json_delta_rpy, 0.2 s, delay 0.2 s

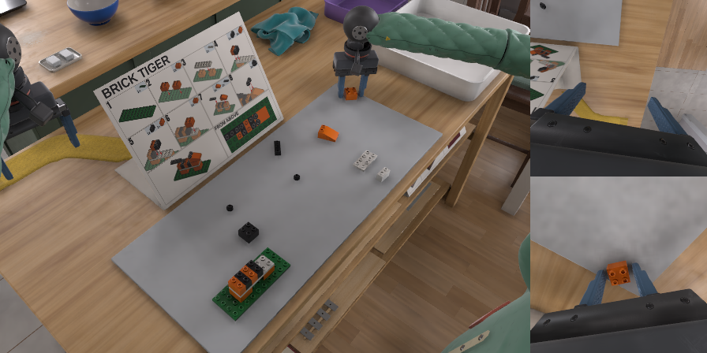R 784 -425 24, 0 0 -100, 59 81 0, 47. L 820 366 266, 0 0 -100, 0 100 0, 110. Camera 126 427 829, 52 -42 -74, -64 -76 -2

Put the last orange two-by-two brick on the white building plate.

{"right": {"grip": 0.17}}
